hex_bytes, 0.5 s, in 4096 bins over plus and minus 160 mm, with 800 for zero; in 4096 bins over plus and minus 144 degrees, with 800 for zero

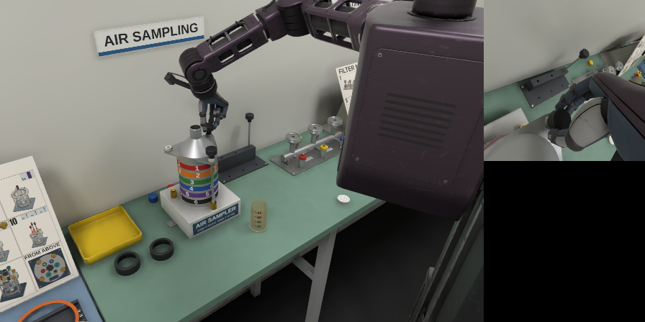R -85 461 890, -8 99 -15, 47 17 87, 23, tips 12 21 104, 20 56 105, 5 57 105, -9 35 48, -18 34 44. Base. Camera 1487, 1 54 84, 100 -1 0

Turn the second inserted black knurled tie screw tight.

80D7FE8097E27C26609A87F878980C80385080D80184B801800800800800800800800800800
